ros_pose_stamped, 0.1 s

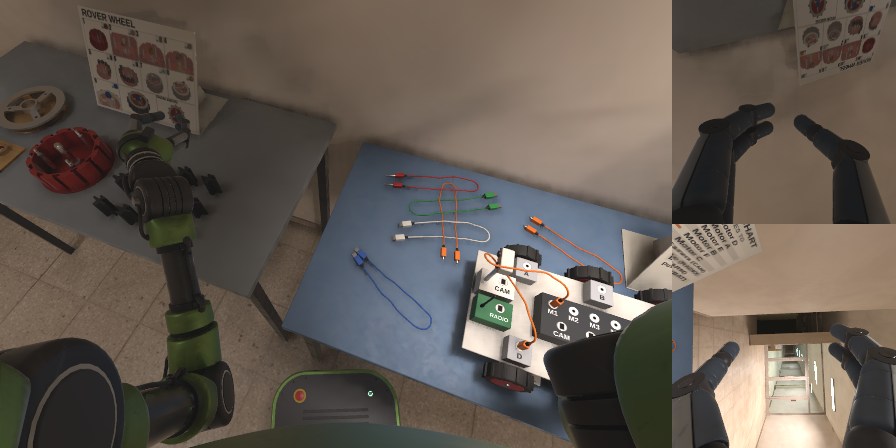R 141 -880 1251, 13 -99 -2, 5 -1 100, 100, tips 0 -59 145, 12 58 147, -12 58 146. L 649 342 1154, 96 -3 -27, 14 90 40, 21, tips 0 20 145, 12 -18 146, -12 -19 147. Base. Head -1 60. Camera 101 -3 1647, 50 -1 -87, -3 -100 0
right_pose: {position: {x: 0.1406, y: -0.8795, z: 1.2510}, orientation: {x: 0.710, y: 0.061, z: 0.029, w: 0.701}}
right_gripper: {position: 0.1001}
right_thumb: {thumb_x: 0.0000, thumb_y: -0.0595, thumb_z: 0.1453}
right_index: {index_x: 0.0115, index_y: 0.0578, index_z: 0.1465}
right_middle: {middle_x: -0.0115, middle_y: 0.0578, middle_z: 0.1465}
left_pose: {position: {x: 0.6493, y: 0.3419, z: 1.1539}, orientation: {x: 0.183, y: 0.775, z: 0.120, w: 0.592}}
left_gripper: {position: 0.0212}
left_thumb: {thumb_x: 0.0000, thumb_y: 0.0197, thumb_z: 0.1454}
left_index: {index_x: 0.0115, index_y: -0.0183, index_z: 0.1464}
left_middle: {middle_x: -0.0115, middle_y: -0.0189, middle_z: 0.1466}
base: {forward: 0.0000, left: 0.0000, turn_left: 0.000}
head: {pan: -0.026, tilt: 1.047}

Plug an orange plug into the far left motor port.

right_pose: {position: {x: 0.1841, y: -0.8247, z: 1.2158}, orientation: {x: 0.729, y: 0.146, z: 0.049, w: 0.667}}
right_gripper: {position: 0.0799}
right_thumb: {thumb_x: 0.0000, thumb_y: -0.0475, thumb_z: 0.1453}
right_index: {index_x: 0.0115, index_y: 0.0458, index_z: 0.1465}
right_middle: {middle_x: -0.0115, middle_y: 0.0458, middle_z: 0.1465}
left_pose: {position: {x: 0.6469, y: 0.3409, z: 1.1553}, orientation: {x: 0.183, y: 0.775, z: 0.120, w: 0.593}}
left_gripper: {position: 0.0210}
left_thumb: {thumb_x: 0.0000, thumb_y: 0.0189, thumb_z: 0.1456}
left_index: {index_x: 0.0115, index_y: -0.0177, index_z: 0.1463}
left_middle: {middle_x: -0.0115, middle_y: -0.0186, middle_z: 0.1465}
